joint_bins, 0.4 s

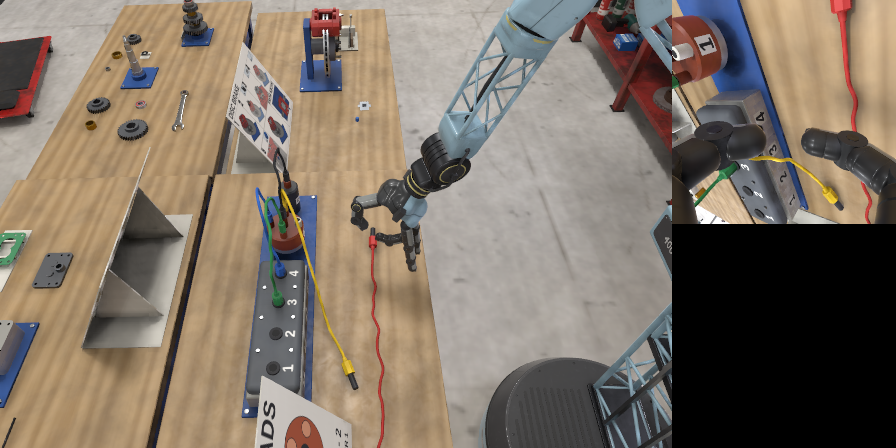R joints 30 45 6 118 135 16 35, 712 -225 1012, 53 3 -85, -82 27 -50, 26, tips 0 -26 157, 30 125 157, 0 24 160, -30 125 157. Torso joints 710. Camera 721 516 1928, 6 -64 -77, -100 -6 -3

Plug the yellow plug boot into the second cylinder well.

88 126 100 139 138 143 96 44 128 128 128 128 128 128 128 128 128 128 128 128 128
